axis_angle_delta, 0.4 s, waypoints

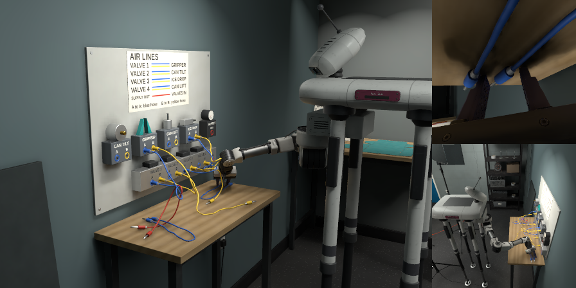R 793 -254 878, 42 -53 -73, 78 62 0, 42. Base. Camera -270 1587 1491, 50 -84 -19, -86 -51 0

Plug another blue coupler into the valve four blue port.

position: 0.0 0.0 -0.7; rotation: -0.50 0.77 -0.40 0.3; gripper: 0.2
base: 0.0 0.0 0.0
